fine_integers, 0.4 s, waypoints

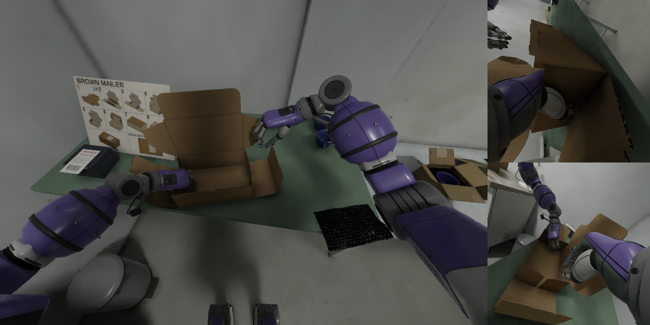R 504 -66 1012, 3 29 -96, 0 96 29, 5, tips 15 37 125, 21 57 125, 4 56 125, -13 57 121. L 479 229 839, 60 11 -79, -15 99 2, 0, tips 21 -40 123, 19 -52 125, 5 -50 121, -12 -48 119. Base. Head 0 51. Camera 134 0 1370, 63 0 -77, 0 -100 0
50447,-6589,101191,134,30824,4538,504,1490,3653,12459,2116,5686,12510,358,5628,12475,-1280,5741,12143,47905,22919,83941,-1804,24773,920,0,2085,-4000,12320,1896,-5183,12451,452,-5027,12127,-1220,-4816,11864,0,0,0,2,8841

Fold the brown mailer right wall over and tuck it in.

51299,-14684,100571,563,29601,8097,1817,1479,2850,12457,2118,6510,12588,356,6527,12553,-1280,6561,12141,47903,22953,83468,-1854,24663,867,0,2263,-6373,11207,1953,-3668,11749,510,-3879,11325,-1104,-4229,11497,-1,1,0,6,8840
